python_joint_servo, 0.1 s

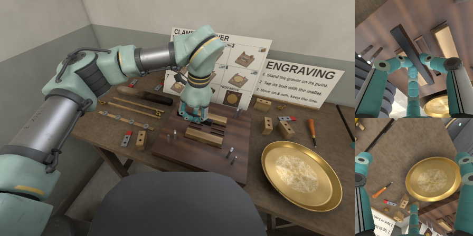R joints 92 105 -65 126 -133 146 56, 223 -502 966, 0 0 -100, 0 100 0, 142, tips 0 -82 147, 71 41 147, -71 41 147. L joints 91 5 -79 95 -133 125 25, 438 -59 910, 2 0 -100, 93 -38 1, 7, tips 0 18 146, 6 -5 143, -6 -6 143. Torso joints 259. Base. Head 0 49. Camera 103 -3 1291, 66 0 -75, 0 -100 0
right.servo_j([1.602, 1.825, -1.134, 2.197, -2.315, 2.542, 0.978])
right.gripper.move(0.142)
right.move_thumb(0.000, -0.082, 0.147)
right.move_index(0.071, 0.041, 0.147)
right.move_middle(-0.071, 0.041, 0.147)
left.servo_j([1.589, 0.080, -1.386, 1.666, -2.323, 2.189, 0.432])
left.gripper.move(0.007)
left.move_thumb(0.000, 0.018, 0.146)
left.move_index(0.006, -0.005, 0.143)
left.move_middle(-0.006, -0.006, 0.143)
torso.move(0.259)
base.move(0.000, 0.000, 0.000)
head.move(0.000, 0.850)

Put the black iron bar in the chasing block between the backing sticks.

right.servo_j([1.590, 1.821, -1.111, 2.195, -2.318, 2.557, 0.970])
left.servo_j([1.565, -0.045, -1.406, 1.553, -2.358, 2.156, 0.480])
left.gripper.move(0.005)
left.move_thumb(0.000, -0.007, 0.130)
left.move_index(0.002, 0.012, 0.135)
left.move_middle(-0.002, 0.011, 0.135)
torso.move(0.256)
